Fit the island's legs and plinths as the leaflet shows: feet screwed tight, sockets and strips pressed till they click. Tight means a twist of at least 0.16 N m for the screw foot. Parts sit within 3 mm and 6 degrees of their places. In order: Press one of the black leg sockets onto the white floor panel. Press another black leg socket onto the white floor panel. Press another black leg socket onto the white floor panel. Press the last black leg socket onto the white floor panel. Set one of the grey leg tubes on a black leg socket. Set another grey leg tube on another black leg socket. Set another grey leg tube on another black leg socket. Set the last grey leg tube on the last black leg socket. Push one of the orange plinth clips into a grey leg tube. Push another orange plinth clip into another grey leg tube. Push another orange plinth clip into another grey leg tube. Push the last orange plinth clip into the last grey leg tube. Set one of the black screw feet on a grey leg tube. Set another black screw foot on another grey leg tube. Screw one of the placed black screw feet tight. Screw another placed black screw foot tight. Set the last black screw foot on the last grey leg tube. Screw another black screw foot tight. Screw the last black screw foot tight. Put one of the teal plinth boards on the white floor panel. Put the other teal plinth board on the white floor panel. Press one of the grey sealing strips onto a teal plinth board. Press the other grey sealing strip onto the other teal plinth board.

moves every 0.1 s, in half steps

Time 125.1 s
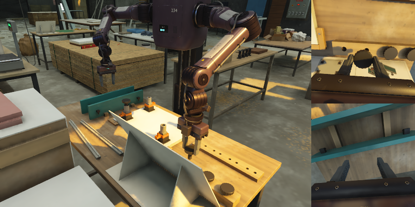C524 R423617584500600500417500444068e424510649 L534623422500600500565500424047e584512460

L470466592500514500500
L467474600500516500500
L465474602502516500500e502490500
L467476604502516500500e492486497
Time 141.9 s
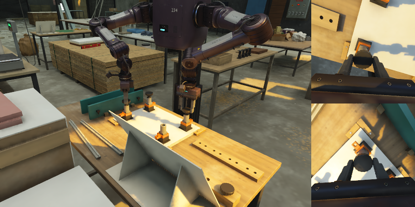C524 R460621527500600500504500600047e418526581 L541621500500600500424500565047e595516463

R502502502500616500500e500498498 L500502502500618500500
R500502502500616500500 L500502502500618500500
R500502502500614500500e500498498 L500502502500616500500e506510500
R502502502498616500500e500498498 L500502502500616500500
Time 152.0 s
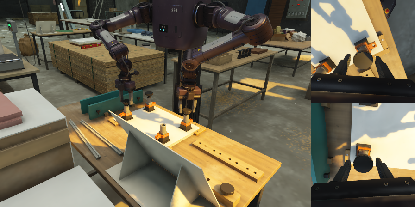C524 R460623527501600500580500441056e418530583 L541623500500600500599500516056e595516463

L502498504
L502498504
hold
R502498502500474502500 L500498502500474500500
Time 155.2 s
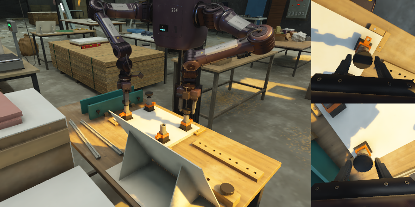C524 R459622527500600500528500404056e422504568 L542623499500600500589500454056e603526468

hold
hold
R500500502500502500486 L502498502500500500486
L502498502
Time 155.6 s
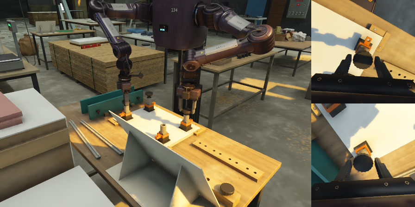C524 R459622527500600500527500404056e422504568 L542623500500600500589500454056e604526468

hold
hold
hold
hold
R502498504500526500494 L500500504500528500494
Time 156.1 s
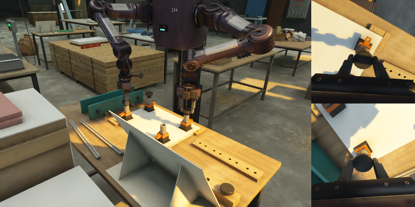C524 R459622527500600500527500404046e422504568 L542623500500600500589500454046e604526468

R502498504500572500500 L500500504498574500500e488496493
R500500504498604498500 L500500504500606500500
R500500504498614498500 L500500502500614500500
R502500502500616500500 L500500504500614500500
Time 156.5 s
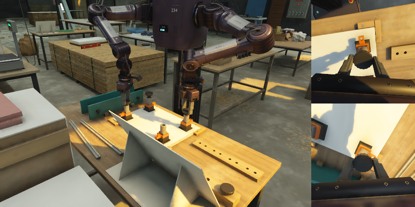C524 R459622527500600500459500409046e419510572 L541623500500600500538500408046e602525467

R502500502500616500500 L500500504500616500500e488492493
R500500502498616500500 L500500502500616500500
R500500502498616500500 L500500504500616500500
R500498502500616500500e497522512 L500500504500616500500
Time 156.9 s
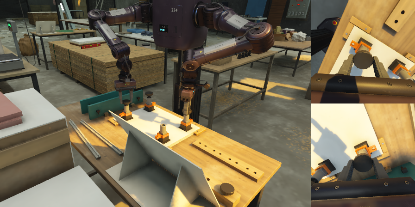C524 R459623527500600500403500474046e418517576 L541623500500600500453500412046e601524467

R500500502500616500500 L500500504500616500500
R500500502500616500500 L500500504500616500500e490490493
R500500502500616502500 L502500504500616500500
R500500502500616502500 L502500504500616498500
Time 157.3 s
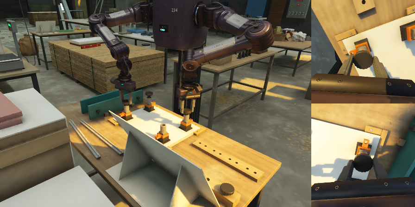C524 R460623527500600500419500559046e418522579 L541623500500600500402500481046e600522466

R500500502498616502500 L502500504500616498500
R500500502498616500500 L502500504500616498500
R500500502500614500500e502518506 L502500502500616500500e490488495
R500500502500614500500e502506498 L502500502500616500500
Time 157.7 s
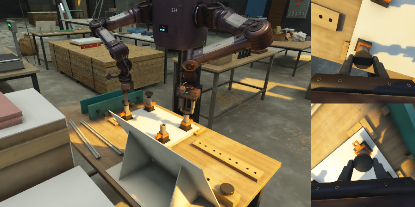C524 R460623527501600500494500600046e418528582 L541623500500600499423500564046e599521465

R500500502500616500500e502500496 L502500502500616498500
R500500502500616500500e502504498 L502500502500616498500
R500500502502616500500e503498492 L502500502500616500500
R500500502500616500500 L502500502500616500500
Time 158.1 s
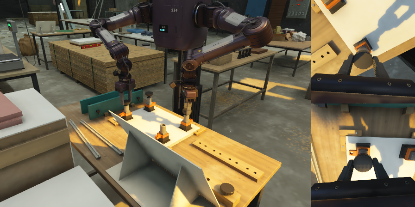C524 R460623527500600500574500568046e418528582 L542623500500600500501500600046e597518464

R500500504500616500500e500496498 L500500502500616498500
R500498504500616500500 L500500502500616498500
R500500502500616500500e502506498 L500500502500616500500
R500500502500608500500e500498496 L502500502500608500500
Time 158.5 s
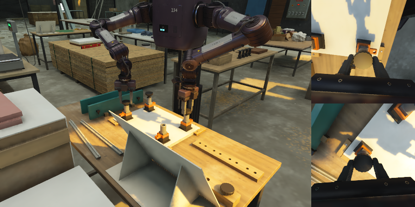C524 R459623527500600500599500486046e418529583 L542623500500600500578500562046e595517463

R500498502500594500500 L502500502500594500500
R500498502500566500500 L500500502500564500500
R500500502500530500500 L500500502500530498500
hold
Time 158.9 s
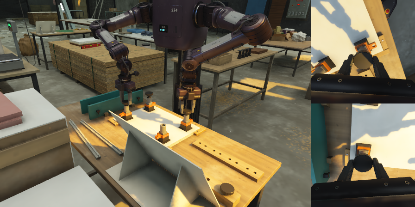C524 R459623527500600500580500440046e419530583 L542623500500600500598500518046e594516462

R502498502 L502498502500500500500
hold
hold
hold
hold
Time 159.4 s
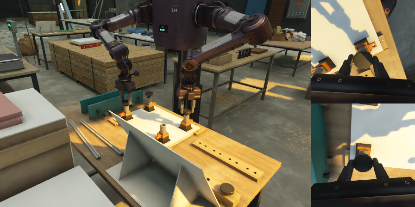C524 R459623527500600500580500440046e419530583 L542623500500600500598500518046e595516463

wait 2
R502498502500500500514 L504498504500500500514
R502498502500500500510 L504498502500500500510
hold
L502500502
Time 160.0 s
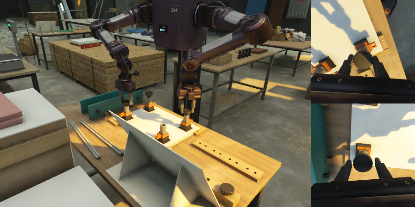C524 R460623527500600500580500440060e419530583 L542623500499600500598501518046e595516463

hold
L500498502
R500498502500474500500e498490494 L500498502500474500500
R500498502500426500500 L500498502500426500500
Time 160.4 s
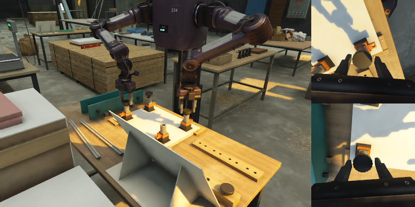C524 R460623527500600500585500447056e418529582 L542623500500600500597500525056e595516463

R500498502500394500500 L500500502500394500500
R500500504500386500500e499474488 L500500502500386500500e502506500
R500500502500386500500 L500498502500386500500
R500498502500384500500 L500498502500384500500
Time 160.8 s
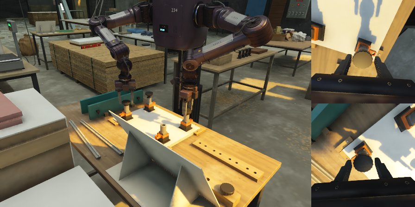C524 R460623527500600500596500528056e418524580 L542623500500600500546500589056e597518464

R500498504500384500500e501474484 L502500502500384500500
R502498504500384500500 L500500502498384500500
R502498502500384500500 L500498502498384500500e500506500
R500500502500384500500 L500498502500384500500
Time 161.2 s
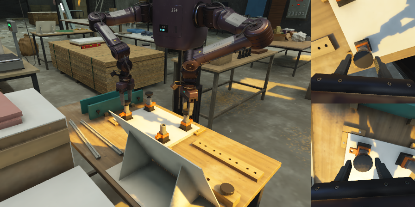C524 R460623527500600500539500592056e418518577 L542623500500600500460500592056e598520465

R500500502498384500500e503470484 L500498502500384500500
R500498504500386500500 L500500504500384500500
R500498502500386500500 L500498502500386500500
R502498502500384500500e509468479 L502498502500384500500e500502502
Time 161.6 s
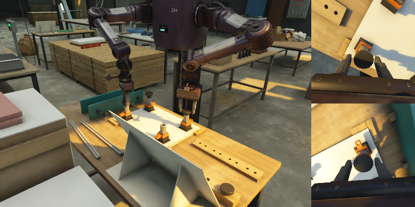C524 R460623527500600500454500589056e419512573 L542623500500600500404500527056e600522466

R500498502500384500500e507478484 L500500502500384500500
R500498502500384500500 L500500502500384500500
R500500504500384500500e500502500 L502500504500384500500
R500498502498384500500 L500498504498384500500
